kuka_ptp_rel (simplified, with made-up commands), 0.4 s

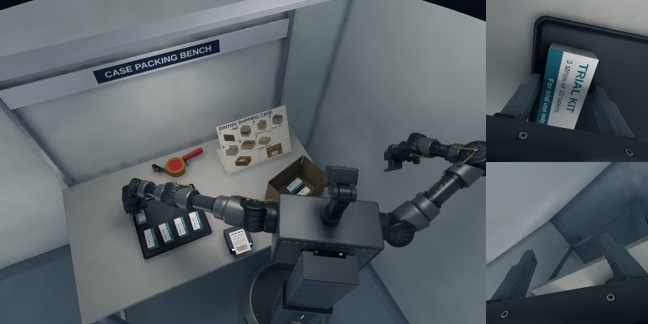R joints -43 136 28 121 -43 -5 65, 525 -370 298, 38 0 -93, -93 0 -38, 80. L joints 49 69 -120 21 -32 50 -78, 242 858 28, 0 0 -100, 45 -89 0, 64. Torso joints 781. Base. Camera -451 271 1649, 55 4 -83, 10 -100 2

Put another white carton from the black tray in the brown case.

R: PTP_REL {A1 -0.02, A2 0.08, A3 0.03, A4 -0.02, A5 -0.01, A6 0.03, A7 0.06}
L: PTP_REL {A1 -0.48, A2 -0.50, A3 -0.58, A4 -0.98, A5 0.74, A6 0.99, A7 0.79}
L: GRIP(38.2)
